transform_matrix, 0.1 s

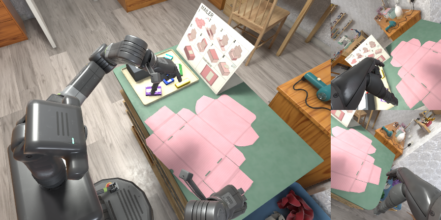R 440 -245 195, 0 0 -100, 100 0 0, 96, tips 15 -12 123, 21 106 124, 4 100 125, -13 104 122, -28 104 102. L 489 171 289, 0 0 -100, -100 0 0, 72, tips 15 12 123, 15 -105 124, 6 -44 75, -10 -40 66, -21 -38 61. Base. Camera 241 -258 876, 27 48 -84, 87 -49 0
right matrix: 0.001 1.000 -0.003 0.440 1.000 -0.001 0.001 -0.245 0.001 -0.003 -1.000 0.195; gripper: 0.096; thumb: 0.015 -0.012 0.123; index: 0.021 0.106 0.124; middle: 0.004 0.100 0.125; ring: -0.013 0.104 0.122; little: -0.028 0.104 0.102
left matrix: 0.001 -1.000 -0.002 0.489 -1.000 -0.001 0.001 0.171 -0.001 0.002 -1.000 0.289; gripper: 0.072; thumb: 0.015 0.012 0.123; index: 0.015 -0.105 0.124; middle: 0.006 -0.044 0.075; ring: -0.010 -0.040 0.066; little: -0.021 -0.038 0.061
base: 0.000 0.000 0.000

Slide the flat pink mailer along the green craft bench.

right matrix: 0.001 1.000 -0.002 0.440 1.000 -0.001 0.000 -0.245 0.000 -0.002 -1.000 0.195; gripper: 0.074; index: 0.015 0.106 0.124; middle: 0.005 0.046 0.089; ring: -0.011 0.044 0.090; little: -0.022 0.050 0.095
left matrix: 0.001 -1.000 -0.002 0.490 -1.000 -0.001 0.000 0.171 0.000 0.002 -1.000 0.289; index: 0.015 -0.106 0.124; ring: -0.009 -0.040 0.066
